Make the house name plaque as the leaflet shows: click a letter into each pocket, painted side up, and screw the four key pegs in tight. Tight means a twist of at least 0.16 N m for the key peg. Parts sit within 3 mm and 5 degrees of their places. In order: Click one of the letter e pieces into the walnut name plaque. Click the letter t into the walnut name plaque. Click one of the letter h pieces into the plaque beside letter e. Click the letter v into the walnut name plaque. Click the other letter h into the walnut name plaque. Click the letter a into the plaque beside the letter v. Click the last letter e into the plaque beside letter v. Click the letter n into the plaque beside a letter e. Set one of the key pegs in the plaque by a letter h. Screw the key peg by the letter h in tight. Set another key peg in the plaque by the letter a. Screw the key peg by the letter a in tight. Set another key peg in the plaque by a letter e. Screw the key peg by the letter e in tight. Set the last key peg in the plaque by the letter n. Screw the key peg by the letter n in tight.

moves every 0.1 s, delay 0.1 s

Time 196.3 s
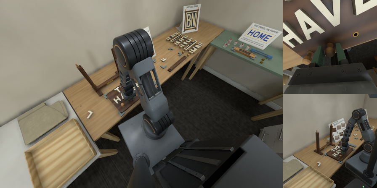C560 R474677340500600500589500546035e492547317 E469560

hold
R500496500
R500490500501500501500
R500482501504498503500
R499476505508496505504
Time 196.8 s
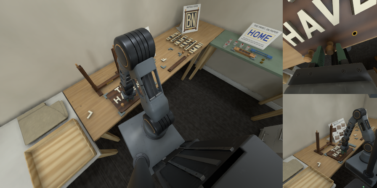C560 R474672340498600503588500547035e495544313 E469560

R498472514514493509500
R497472524519490511500
R499476533521489509500
R501482539521489506500
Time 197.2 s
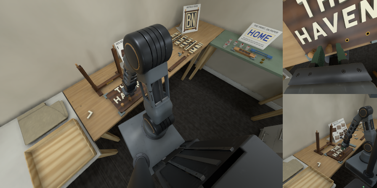C560 R473661349483595526581499558039e504539304 E469560

R505486545520488502500
R510489549519488498500
R515492552516488493500
R518495553513487490500
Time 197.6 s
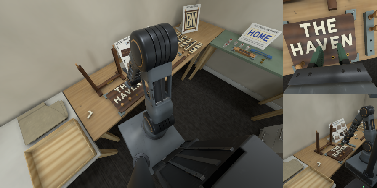C560 R477656369478585547569480569039e506540308 E469560

R522498551510487488500
R525500548507488486500
R528502545503489485500
R530504541498489485500
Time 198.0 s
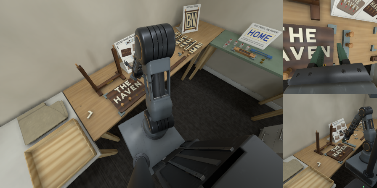C560 R485655388483584552552462576039e507543316 E469560

R532508538492488486500
R535511535487487486500
R535517530481486487500
R532521522476487489500
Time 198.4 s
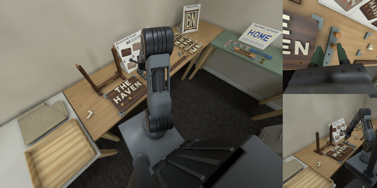C560 R500660405494594534526469591039e512552331 E469560

R523523513476489492500
R514521506479492495500
R506515501485495497500
R502509499491497499500
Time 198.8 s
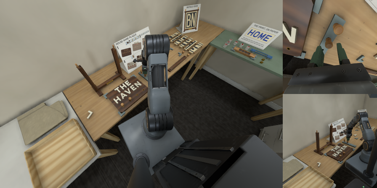C560 R507668408500600503512497599039e514564343 E469560

hold
R500502499
hold
R500500500
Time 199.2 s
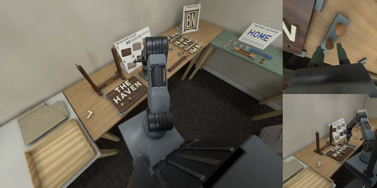C560 R507670408500600500511500599039e514565344 E469560

R500500500
R500504500
R500509499
R500511499
R500510500
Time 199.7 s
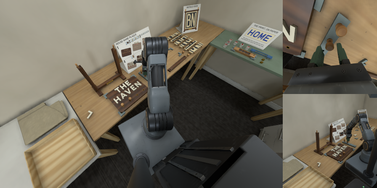C560 R508671408500600500511500599039e514566344 E469560

R500509500
R500508500
R500506500
R500504500
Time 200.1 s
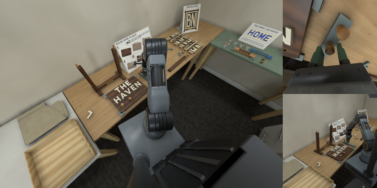C560 R508675408500600500511500599039e513568346 E469560

R500502500
hold
R500500500500500500461
hold
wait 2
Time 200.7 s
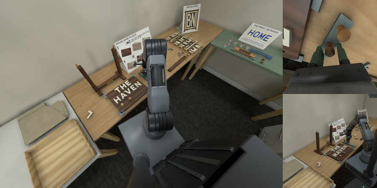C560 R508677408500600500511500599039e513569346 E469560

hold
hold
hold
hold
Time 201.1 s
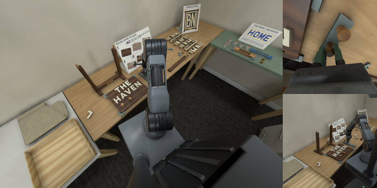C560 R508677408500600500511500599024e513569346 E469560

hold
R500496500
R500492500
R500487500
R500483500
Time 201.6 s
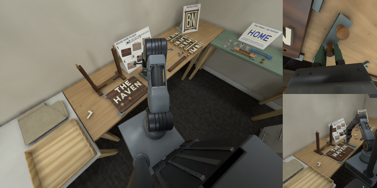C560 R508673408500600500511500599024e513567345 E469560

R500478500
R500478500
R500486500
hold
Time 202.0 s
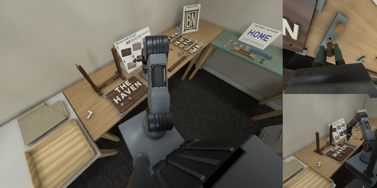C560 R508665408500600500511500599024e514563342 E469560

R500500500
hold
R500499500501499500500
R500496501503497500500
R499490501507494500500
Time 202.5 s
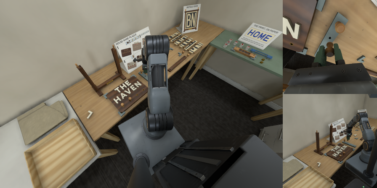C560 R508665408500600501510499600024e514562341 E469560

R498480499513489500500
R497471496518483499500
R495464488521477498500
R492461479520473496500
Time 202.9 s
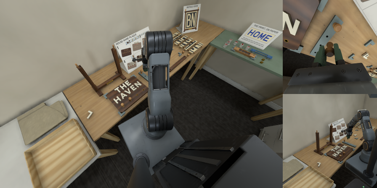C560 R507657407499598518494482598024e514554334 E469560

R487464467517470493500
R483471458513468491500
R481483450508468490500
R480494446504467489500
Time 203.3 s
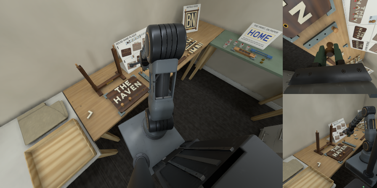C560 R502643394494591542452461578024e514540312 E469560

R479507446501467489500
R480517447498467489500
R482526452495468489500
R485533458492469488500
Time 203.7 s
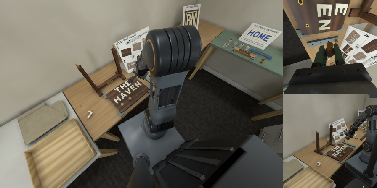C560 R492645369488591539412472539024e514536297 E469560

R489539467488471488500
R493542474485472488500
R496540483483475489500
R499535490483479491500
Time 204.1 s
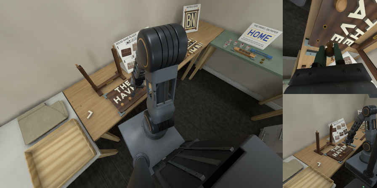C560 R488662355493598518400493500024e507541311 E469560

R500525495487486494500
R500515497492491496500
R500506498
hold
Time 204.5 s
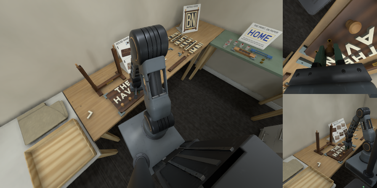C560 R488671353499600501402499482024e503545319 E469560

R501500500500500500500
hold
hold
R500502501
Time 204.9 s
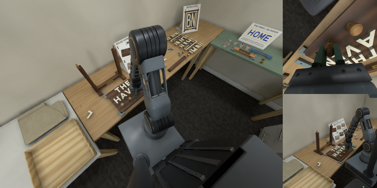C560 R488672353500600500402500481024e503546320 E469560

R500505501
R501506501
R501505500
R500504500
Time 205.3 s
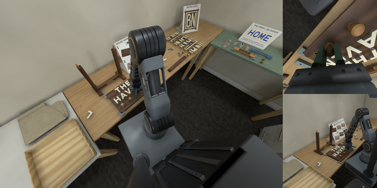C560 R489674354500600500402500481024e502547321 E469560

R499504500
R500504500
R500503500500504500500
R500502500500523500500
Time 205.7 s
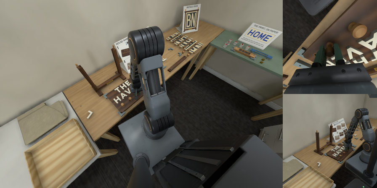C560 R488675354500600500402500482024e502548323 E469560

R500502500500544500500
R500502500500555500500
R500502500500557500500
R500502500500557500500
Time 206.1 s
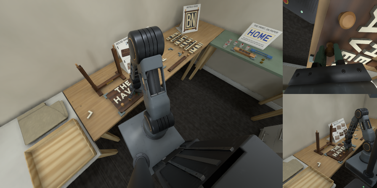C560 R488675354500600500410500544024e502548323 E469560

R500502500500557500500
R500502500500558500500
R500502500500557500500
R500503500500557500500
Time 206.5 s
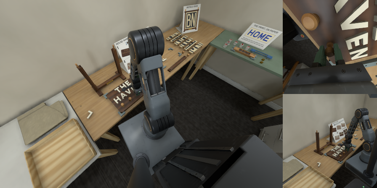C560 R489675354500600500473500596024e502548323 E469560

R500503500500557500500
R500503500500557500500
R500503500500557500500
R500503500500557500500
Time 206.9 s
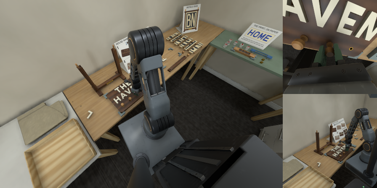C560 R488675354500600500553500585024e502548323 E469560

R500503500500557500500
R500503501500557500500
R500503501500557500500
R500503501500558500500
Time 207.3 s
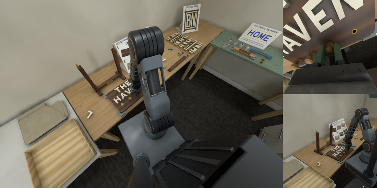C560 R488675354500600500598500518024e502548323 E469560

R500503501500557500500
R500503500500557500500
R500503500500557500500
R500503500500557500500
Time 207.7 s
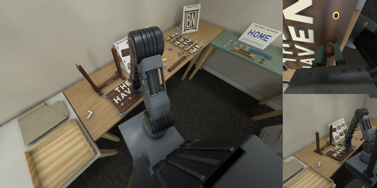C560 R488675354500600500579500439024e502548323 E469560

R501503500500557500500
R501503500500557500500
R501503500500557500500
R501503500500558500500
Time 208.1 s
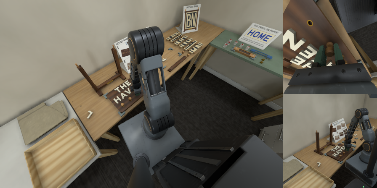C560 R489675354500600500518500402024e502548323 E469560

R501503500500558500500
R500503500500557500500
R500503500500553500500
R500503500500534500500
